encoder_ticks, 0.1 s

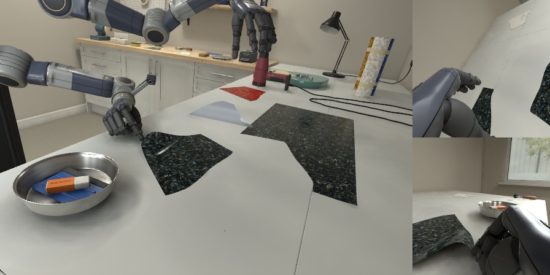R joints -83 53 68 44 -129 -84 138, 508 70 11, 74 -25 -63, 16 -84 52, 0, tips 21 43 81, 19 37 120, 6 44 75, -10 40 66, -22 39 60. L joints 34 83 -43 45 85 -77 -42, 689 259 232, 18 -18 -97, -69 68 -26, 96, tips 15 12 123, 21 -106 124, 4 -106 125, -13 -107 122, -28 -104 102. Torso joints 592. Camera 897 -363 282, -39 83 -41, 88 46 9
1109,2652,2819,2554,575,1089,3617,0,21,43,81,19,37,120,6,44,75,-10,40,66,-22,39,60,2440,2994,1559,2563,3012,1171,1566,96,15,12,123,21,-106,124,4,-106,125,-13,-107,122,-28,-104,102,592

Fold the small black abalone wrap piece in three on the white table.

1119,2657,2815,2539,576,1091,3618,0,21,44,80,23,23,111,6,44,75,-10,40,67,-22,39,60,2440,2994,1559,2562,3012,1171,1565,96,15,12,123,21,-106,124,4,-106,125,-13,-107,122,-28,-104,102,592
